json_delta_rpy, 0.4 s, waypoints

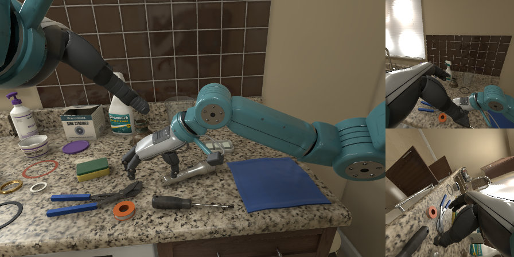R 538 -87 130, 34 -13 -93, 67 73 14, 79, tips 15 0 125, 21 94 125, 4 94 125. L 452 15 370, 0 -75 -66, -96 19 -22, 96, tips 15 12 123, 21 -106 124, 4 -106 125. Camera 181 180 446, 59 -68 -43, -76 -65 -3

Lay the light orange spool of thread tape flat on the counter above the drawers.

{"right": {"position": {"x": 52.7, "y": 57.0, "z": -53.2}, "rotation": {"roll": -4.7, "pitch": 4.7, "yaw": -2.4}, "grip": 0.83, "thumb": {"thumb_x": 0.1, "thumb_y": -1.1, "thumb_z": -0.2}, "index": {"index_x": 0.0, "index_y": 0.0, "index_z": 0.1}, "middle": {"middle_x": -0.1, "middle_y": 0.4, "middle_z": 0.0}}, "left": {"position": {"x": -0.1, "y": 0.1, "z": -0.1}, "rotation": {"roll": 0.0, "pitch": 0.0, "yaw": -0.1}}}
